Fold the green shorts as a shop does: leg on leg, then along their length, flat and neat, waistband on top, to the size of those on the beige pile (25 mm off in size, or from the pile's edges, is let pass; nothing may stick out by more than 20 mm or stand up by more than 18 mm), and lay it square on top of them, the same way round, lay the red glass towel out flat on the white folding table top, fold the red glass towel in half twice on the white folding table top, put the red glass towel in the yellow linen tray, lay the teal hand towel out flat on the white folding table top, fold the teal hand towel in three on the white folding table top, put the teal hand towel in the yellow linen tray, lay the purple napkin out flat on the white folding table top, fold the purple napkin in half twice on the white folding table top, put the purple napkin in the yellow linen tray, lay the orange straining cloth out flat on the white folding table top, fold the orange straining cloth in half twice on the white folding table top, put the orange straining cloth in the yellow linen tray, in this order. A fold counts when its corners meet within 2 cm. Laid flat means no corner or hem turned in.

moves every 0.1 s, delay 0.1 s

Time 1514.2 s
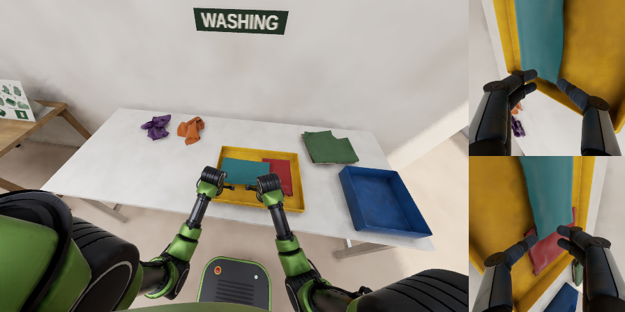C552 R537691351512572569512430570031t500476645i512524646m488524646e554659244 L485693360517572567481569431030t500524645i512477646m488477647e449659255 E508552

hold
L500499503m500501500
L501499508499500500500
L501499515t500496499i500503499m500503499
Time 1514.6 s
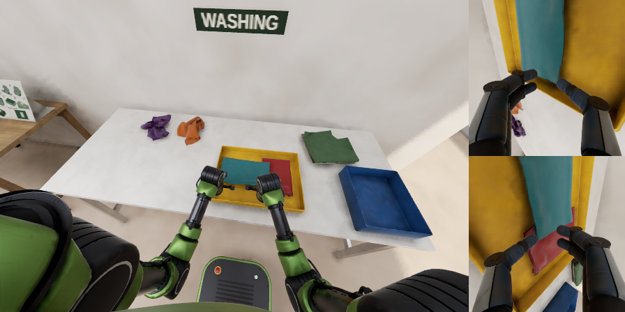C552 R537691351512572569512430570030t500476645i512524646m488523646e554659244 L485693361517572567481569431030t500524645i512477646m488477647e449659256 E508552

L501500521498500500500t500498500i500501500m500501500
L501500524498500501500t500497499i500502499m500503499
L502500525497501501500t500500501i500501501m500500501
L502500524t500497500i500502500m500502500
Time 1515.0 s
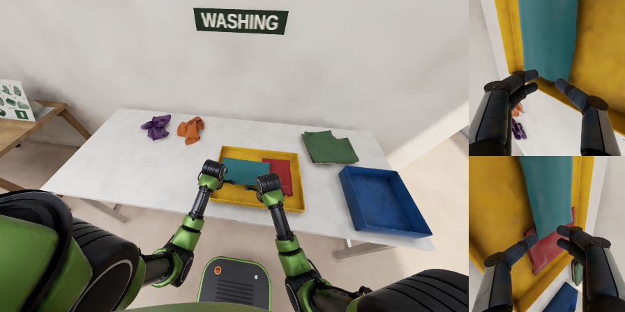C552 R537691351512572569512430570030t500476645i512524646m488523646e554659244 L485693368517574566481568429026t500522645i512478646m488479646e451658263 E508552

L501500524498501500500t500500501i500501501m500500501
L501500524498500500500t500497499i500502499m500503499
L501500524497500501500t500500501i500499500m500501500
L502501524i500501500
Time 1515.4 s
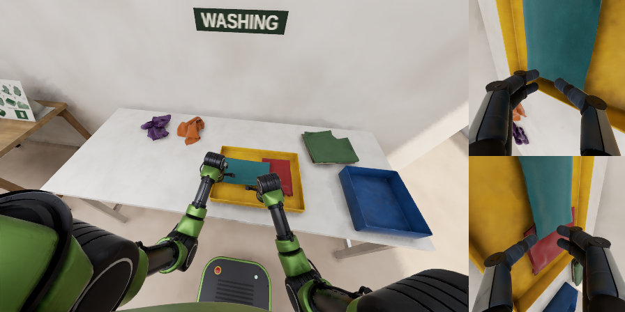C552 R537691351512572569512430570030t500476645i512524646m488523646e554659244 L486694377517576563480566427023t500520645i512480646m488480646e454657272 E508552

L502502524498500501500t500501500i500499500
L501502524498500500500i500501501
L501502524497501500500
L501502524
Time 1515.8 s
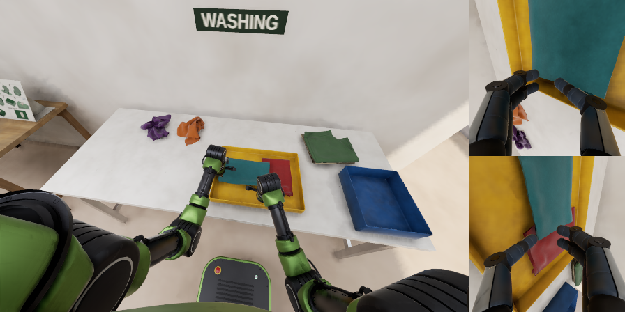C552 R537691351512572569512430570030t500476645i512524646m488523646e554659244 L487695385517578561479563425024t500521645i512480647m488480646e456654281 E508552

L502502524497501501500i500501500
L501503524t500496499i500503499m500503499
L501503524497500501500t500499500i500501499m500501500
L501505524497500501500t500497499i500504499m500503499
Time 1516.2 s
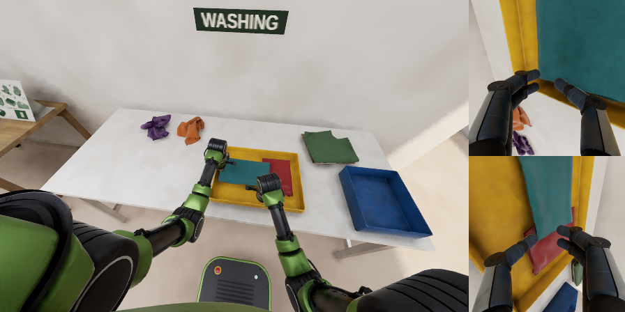C552 R537691351512572569512430570030t500476645i512524646m488523646e554659244 L487696394517580558478560423021t500519645i512481647m488481646e458650291 E508552

L502505524497501501500t500502501i500499500m500499501
L502507523497501501500t500498500i500502500m500502500
L502507522497501501500t500494499i500505499m500505499
L502509522497500501500t500500501i500499500m500500501
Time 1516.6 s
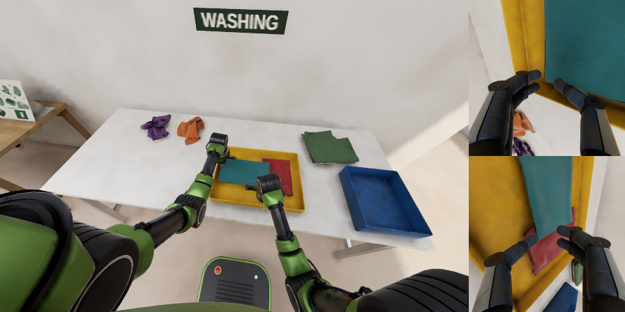C552 R537691351512572569512430570030t500476645i512524646m488523646e554659243 L488699403516582555477557421019t500519645i512483646m488482646e460644301 E508552

L502511520497500501500t500502501m500499501
L501511515m500497501
L501510509i500498501
L500506504
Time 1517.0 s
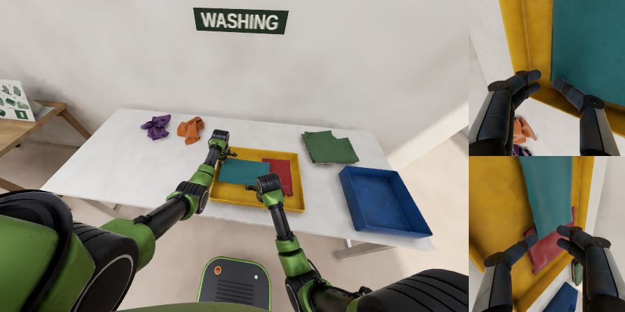C552 R537691351512572569512430570030t500476645i512524646m488523646e554659243 L488703409515584552476554419020t500519646i512482646m488482647e462637310 E508552

hold
hold
hold
L500500499
hold
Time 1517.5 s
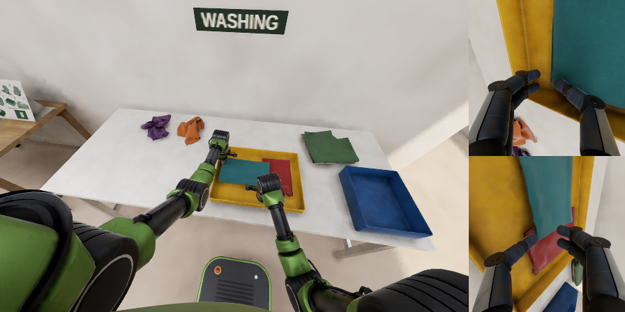C552 R537691351512572569512430570030t500476645i512524646m488523646e554659243 L488704410515584552476554419021t500519646i512481647m488482647e463636312 E508552

L500501499
L500502499
L500503499
L500503499
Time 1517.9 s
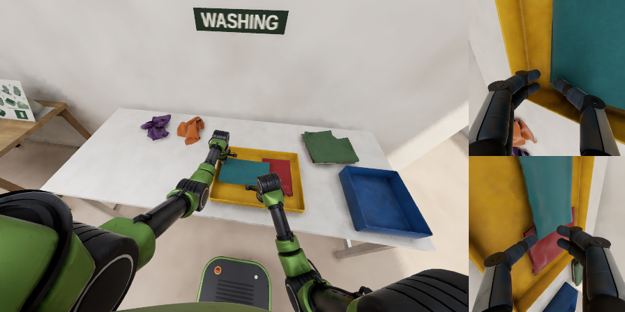C552 R537691351512572569512430570030t500476645i512524646m488523646e554659243 L488705410515584552476554419021t500519646i512481647m488482647e463636312 E508552

L500502498
L500502498
hold
hold
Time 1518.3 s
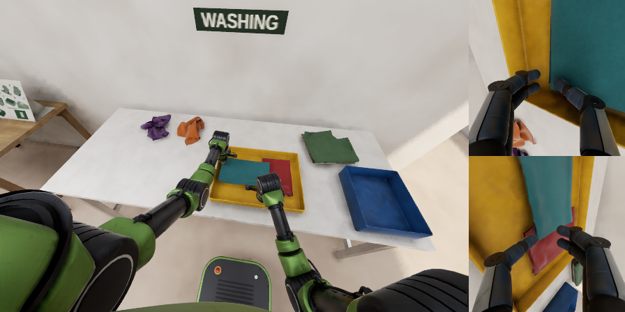C552 R537691351512572569512430570030t500476645i512524646m488523646e554659243 L488706410515584552476554419020t500519646i512481647m488482647e463635312 E508552

Lt500501500
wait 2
L500499500
hold
L500499502
L500499502t500502501
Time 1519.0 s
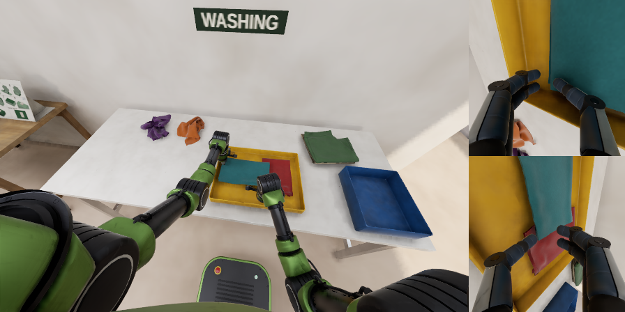C552 R537691351512572569512430570030t500476645i512524646m488523646e554659243 L489706410515584552476554419020t500519645i512481647m488482647e463635312 E508552

L500499503
L500499503
L501499503t500501500
L501499503
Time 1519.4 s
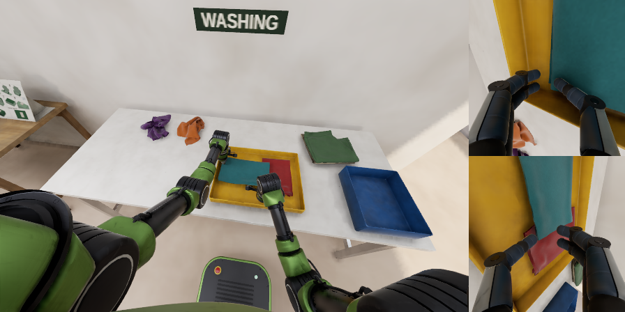C552 R537691351512572569512430570030t500476645i512524646m488523646e554659243 L489706412515584552476554419021t500520646i512481647m488482647e463634314 E508552

L501500502
L500500502
hold
L500499501
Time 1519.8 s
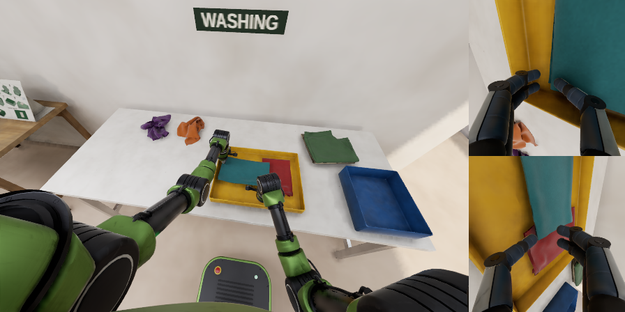C552 R537691351512572569512430570030t500476645i512524646m488523646e554659243 L489706413515584552476554419021t500520645i512481647m488482647e463633315 E508552

L500500501
hold
hold
hold
